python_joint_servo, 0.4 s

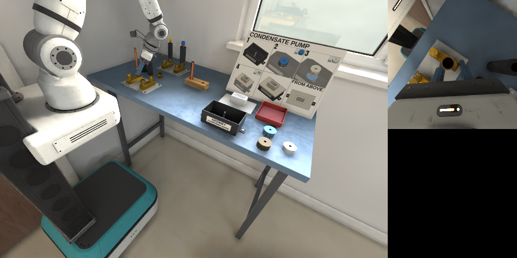R joints 4 28 125 28 51 24, 414 55 852, -30 39 -87, 77 63 1, 35. Torso joints 454. Camera -177 -624 1222, 67 36 -64, 54 -84 9
arm.servo_j([0.074, 0.490, 2.183, 0.485, 0.893, 0.418])
arm.gripper.move(0.035)
torso.move(0.454)

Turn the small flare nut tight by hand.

arm.servo_j([0.007, 0.527, 2.108, 0.322, 0.970, 0.310])
